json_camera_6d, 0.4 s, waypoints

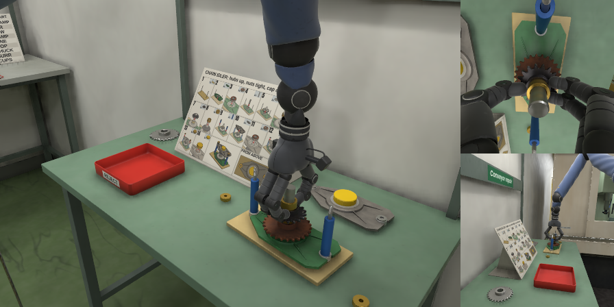R 128 123 834, 0 90 44, -74 29 -60, 35, tips 0 -30 158, 15 28 160, -15 27 159. Base. Camera 562, 0 -90 -44
{"arm": {"position": [0.128, 0.123, 0.834], "rotation": [0.671, 0.322, -0.668, -0.741, 0.294, -0.603], "gripper": 0.035, "thumb": [0.000, -0.030, 0.158], "index": [0.015, 0.028, 0.160], "middle": [-0.015, 0.027, 0.159]}, "base": [0.000, 0.000, 0.000]}

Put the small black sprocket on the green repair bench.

{"arm": {"position": [0.128, 0.063, 0.803], "rotation": [0.671, 0.323, -0.667, -0.741, 0.295, -0.603], "gripper": 0.020, "thumb": [0.000, -0.022, 0.155], "index": [0.015, 0.019, 0.157], "middle": [-0.015, 0.021, 0.157]}, "base": [0.000, 0.000, 0.000]}
